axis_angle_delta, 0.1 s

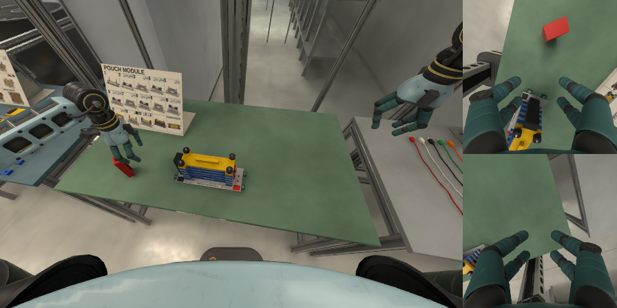R 450 -441 313, 0 0 -100, -53 -85 0, 33, tips 19 -25 131, 19 25 131, -19 25 131, -19 -24 131. L 456 356 170, 0 0 -100, 97 23 0, 56, tips 18 36 131, 19 -36 131, -19 -36 131, -19 37 131. Base. Head 0 54. Camera 126 0 621, 58 0 -81, 0 -100 0

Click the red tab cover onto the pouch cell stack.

right position: 0.0 0.0 0.0; rotation: -1.00 -0.06 0.00 0.1; gripper: 3.3; thumb: 0.0 0.0 0.0; index: 0.0 0.0 0.0; middle: 0.0 0.0 0.0; ring: 0.0 0.0 0.0
left position: -0.2 3.8 -0.1; rotation: 0.00 0.01 1.00 7.0; gripper: 5.7; thumb: 0.0 0.0 0.0; index: 0.0 0.0 0.0; middle: 0.0 0.0 0.0; ring: 0.0 0.0 0.0
base: 0.0 0.0 0.0
